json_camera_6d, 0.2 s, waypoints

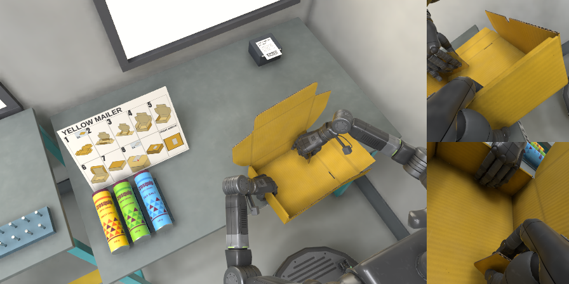R 371 57 1418, 4 47 88, -97 24 -8, 0, tips 17 30 123, 21 43 123, 5 41 123, -12 47 122, -28 88 109. L 208 212 1367, 17 50 85, -89 44 -8, 13, tips 15 -32 125, 21 -59 126, 4 -61 126, -12 -62 122, -27 -64 109. Base. Camera 2112, -4 -47 -88
{"right": {"position": [0.371, 0.057, 1.418], "rotation": [0.251, 0.847, -0.469, -0.967, 0.240, -0.084], "gripper": 0.000, "thumb": [0.017, 0.030, 0.123], "index": [0.021, 0.043, 0.123], "middle": [0.005, 0.041, 0.123], "ring": [-0.012, 0.047, 0.122], "little": [-0.028, 0.088, 0.109]}, "left": {"position": [0.208, 0.212, 1.367], "rotation": [0.415, 0.743, -0.525, -0.893, 0.442, -0.081], "gripper": 0.013, "thumb": [0.015, -0.032, 0.125], "index": [0.021, -0.059, 0.126], "middle": [0.004, -0.061, 0.126], "ring": [-0.012, -0.062, 0.122], "little": [-0.027, -0.064, 0.109]}, "base": [0.000, 0.000, 0.000]}

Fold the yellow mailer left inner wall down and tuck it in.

{"right": {"position": [0.348, 0.071, 1.413], "rotation": [0.183, 0.863, -0.470, -0.983, 0.177, -0.057], "gripper": 0.000, "thumb": [0.017, 0.054, 0.114], "index": [0.018, 0.027, 0.113], "middle": [0.005, 0.038, 0.121], "ring": [-0.012, 0.047, 0.122], "little": [-0.028, 0.088, 0.110]}, "left": {"position": [0.174, 0.217, 1.367], "rotation": [0.351, 0.778, -0.522, -0.919, 0.393, -0.032], "gripper": 0.003, "thumb": [0.015, -0.038, 0.125], "index": [0.021, -0.054, 0.126], "middle": [0.004, -0.055, 0.126], "ring": [-0.012, -0.057, 0.122], "little": [-0.027, -0.059, 0.109]}, "base": [0.000, 0.000, 0.000]}
